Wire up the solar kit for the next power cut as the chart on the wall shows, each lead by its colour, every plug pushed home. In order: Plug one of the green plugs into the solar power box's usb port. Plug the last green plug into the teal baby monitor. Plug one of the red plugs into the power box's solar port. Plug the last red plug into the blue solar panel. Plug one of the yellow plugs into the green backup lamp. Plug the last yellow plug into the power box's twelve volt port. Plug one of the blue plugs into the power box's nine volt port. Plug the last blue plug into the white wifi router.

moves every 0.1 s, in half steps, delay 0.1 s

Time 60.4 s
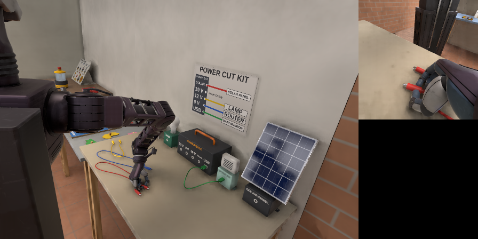C522 R469661435549584476445509417002t515527590i516546592m505537558r492534553l483533547e485571434

Rt501507497m500500497r500500498l500500498
hold
Ri501493496m500500498r500500498l500500498
hold
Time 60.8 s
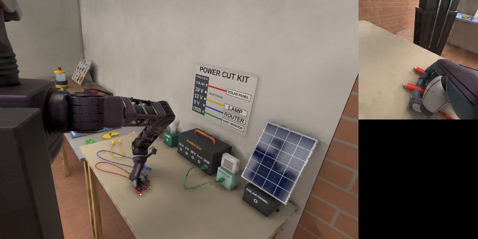C522 R469661435549584476445509417002t515527590i516546592m505537555r492534550l482533545e485571434

Rm500501498r500501498l500501499
R499494498
R499484498
R500468498
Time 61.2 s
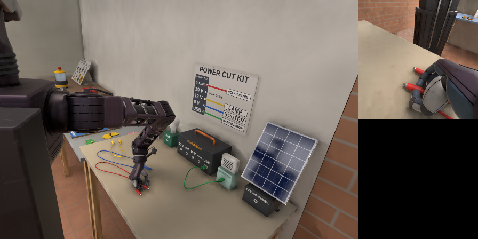C522 R469660434549584476445509417002t515527590i515546592m505538553r492534549l482534544e485571434

R498448500r500501499l500501499
R499438498
R499444498
R499460498
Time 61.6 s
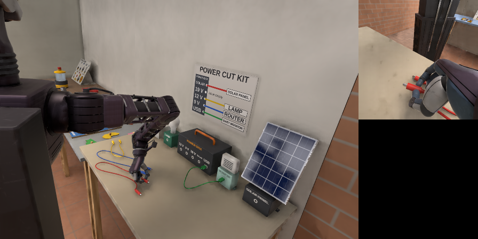C522 R469651434549584477445509417002t515527590i515546592m505538553r492535548l482535543e489565433

Rr499501499
hold
hold
hold
R499498498 B505502502
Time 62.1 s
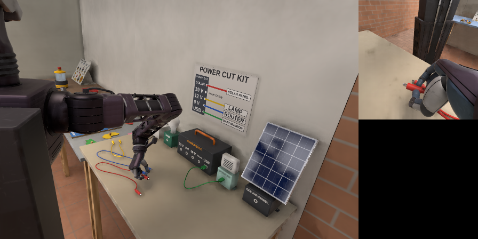C522 R469647435549584477445509417002t515527590i515546592m505538553r491536547l482535543e491562432

B515507507
B527514512
B538520517
B547524521
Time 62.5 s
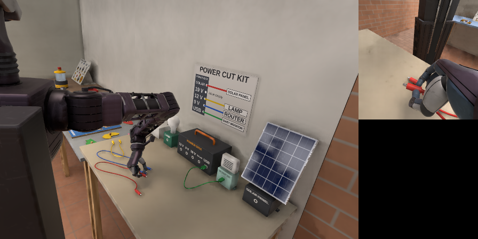C522 R465647440549584478446509416002t515527590i515546592m505538553r491536547l482535543e486562439

B553527524
B555528525
B555528525
B552527523
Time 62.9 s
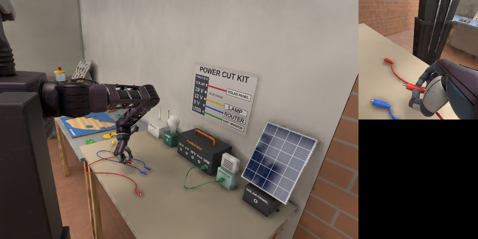C522 R442647464551584481452509413002t515527590i516546592m505538553r491536547l482535543e465562463

B545523520
B535518516
B525513512
B512506506
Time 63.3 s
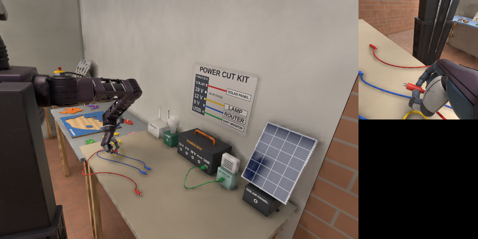C522 R422647484552584484458509410002t515527590i516546592m505538553r491536547l482535543e445562484

hold
hold
hold
hold
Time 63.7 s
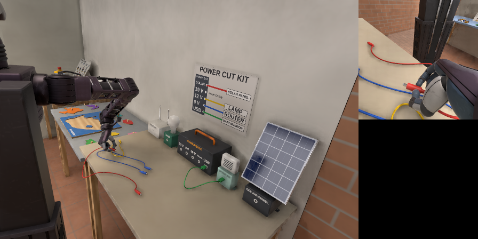C522 R419647486552584484458509410002t515527590i516546592m505538553r491536547l482535543e441562487

hold
hold
hold
R512498495500496500500
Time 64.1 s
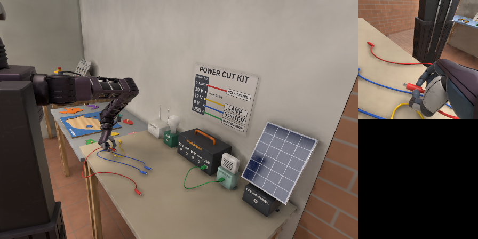C522 R419647486552584484458509409002t515527590i516546592m505538553r491536547l482535543e441562487

R525500491500492500500
R544500488500486502500
R559500485500482502500
R578500482500476502500
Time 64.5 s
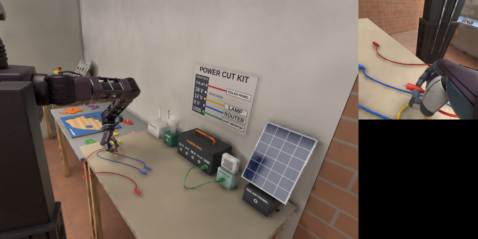C522 R423647485553584487463509408002t515527590i516546592m505538553r491536547l482535543e444562486

R594502477498472501500
R606502476498468501500
R611500473498466501500
R613500473500466502500
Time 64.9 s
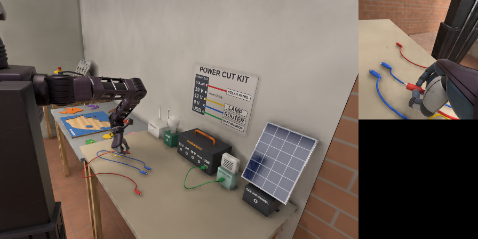C522 R441648482553585495480507402002t515527590i516546592m505538553r491536547l482535543e453560479

R612502471500466502500
R613502473498466501500
R613502473498464501500
R615502474500464502500
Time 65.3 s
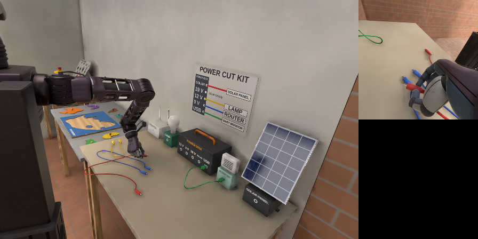C522 R464648477551586506502506400002t515527590i516546592m505538553r491536547l482535543e463558467

R615500474500464502500
R618500472498466500500
R619498473498466500500
R617498474500464502500e521486447
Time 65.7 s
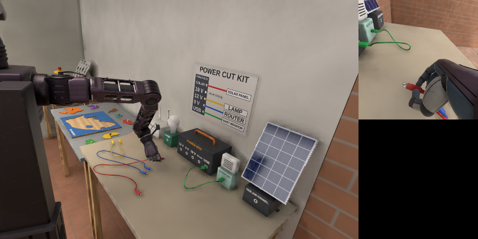C522 R487649472547587516525504403002t515527590i516546592m505538553r491536547l482535543e471556454

R614498478500464502500
R610500477500466502500
R606500480500470500500
R592504493500476500500
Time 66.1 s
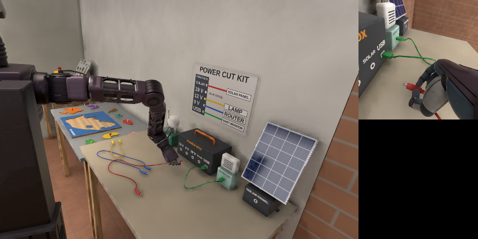C522 R509649468540588525547504412002t515527590i516546592m505538553r491536547l482535543e474554445

R576510508500484500500
R553514521500492500500e486524540
R533512524
R517506516
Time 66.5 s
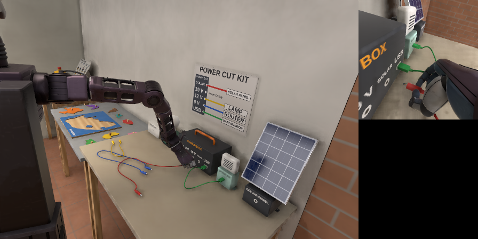C522 R525651468536588529557504418002t515527590i516546592m505538553r491536547l482535543e473556449

hold
hold
hold
hold
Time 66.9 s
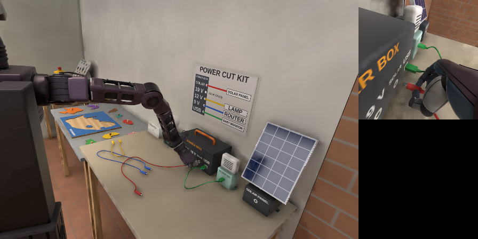C522 R528652470537588530557504418002t515527590i516546592m505538553r491536547l482535543e472558451

hold
R494498501
hold
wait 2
R503498505500494500500
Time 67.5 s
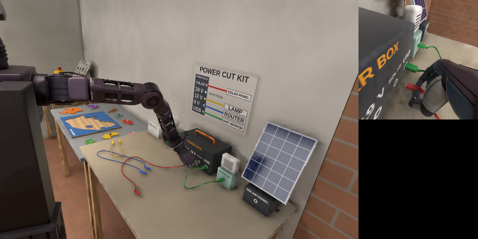C522 R527652470537588530557504418002t515527590i516546592m505538553r491536547l482535543e472558451

R508498510500490502500
R510498511
R508498510
R508498508500498500500
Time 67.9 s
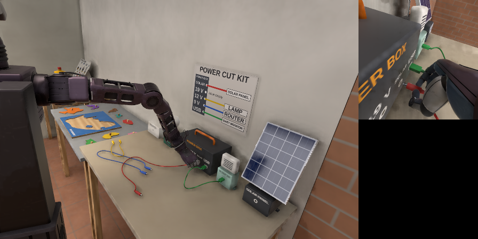C522 R529652472534589531561504421002t515527590i516546592m505538553r491536547l482535543e472558452

R506498508
R503498505
hold
hold
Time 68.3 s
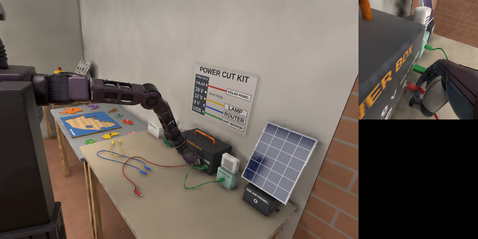C522 R530652473534589531561504421002t514527590i516546592m505538553r491536547l482535543e471559454

hold
hold
Rt502513494i503488493m500500501r500500501l500500501
R500498502t503520488i504481486e501504496
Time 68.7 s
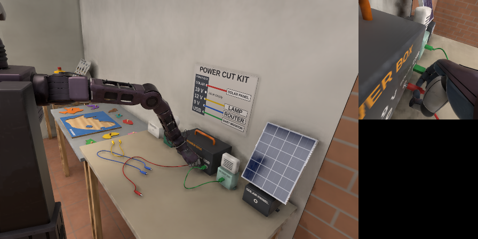C522 R530652473534589531561504421002t514527590i516546592m505538553r491536547l482535543e471559454

Rt504523485i505479483
R502498500t504523485r500500499
Ri505478482m500500499l500500499
hold
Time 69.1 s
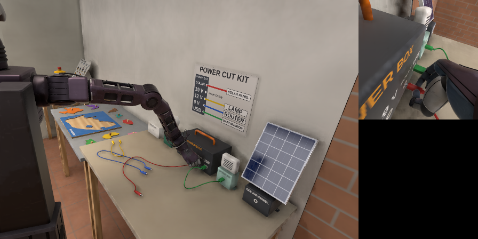C522 R530652473534589531561504421001t514528590i516546592m505538554r491536548l481535544e471560453

R502498500
R501498502
R504498507
R507498514
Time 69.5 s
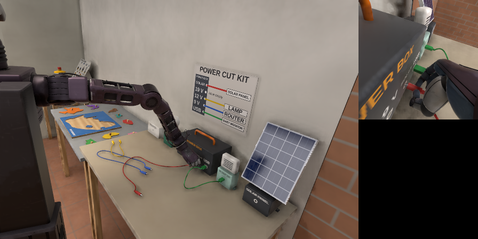C522 R531652473534589531561504421001t514528591i516546593m505538553r491536547l481535543e471560454

R510498517e494516509
R510498519
R507498514
hold
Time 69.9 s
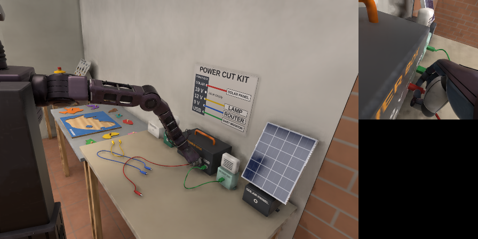C522 R532652475534589531561504421001t513529590i515546593m505538553r491536547l481535543e470562455

R503500507
R498500501
R495500497
R493500494
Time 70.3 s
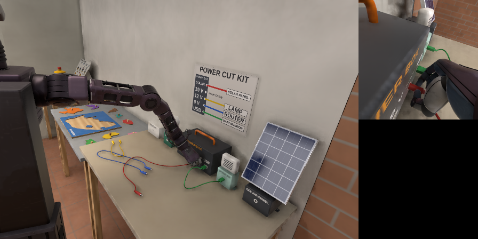C522 R532652475534589531561504421001t513529590i516546593m505538553r491536547l481535543e470561454

R493500494
hold
Rt503521486i505480483
Rt503523484i505478481
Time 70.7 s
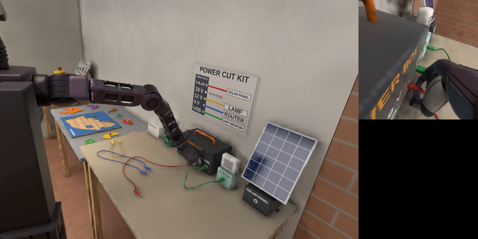C522 R531652474534589531561504421001t514528590i516546593m505538553r491536547l481535543e471560453

hold
Rt502513493i503487492
Rt501500500i500499500
Rt500498500i500502500
Rt500496500i500504500
Rt499492500i499511499m500499502r500500501l500500501
Ri499510499m500499506r500497503l501498503
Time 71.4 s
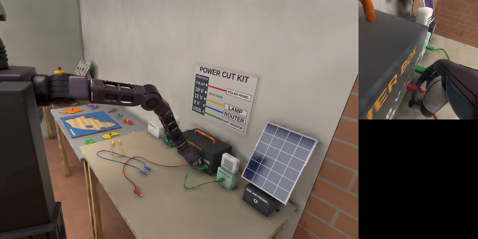C522 R531652474534589531561505421004t515526591i515548593m505538553r491536547l481535543e471560453

Rt500498500i499505499m500498506r500498505l500499503
Rt501503500m500499506r500499503l501498504
Rm500500504r500500502l501499504
Rt500502500m500501503r500500502
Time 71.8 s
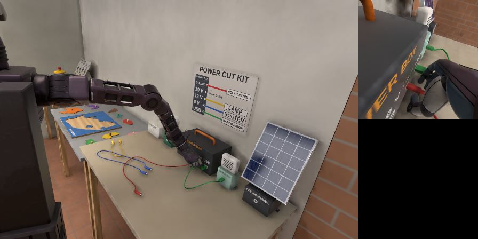C522 R531652474534589531561504421012t514521591i514556592m505536559r491534551l481533546e471560453

Rl500500502
Rr500500502
Rr500500502l500500501
R496496499
R491486494r500500502
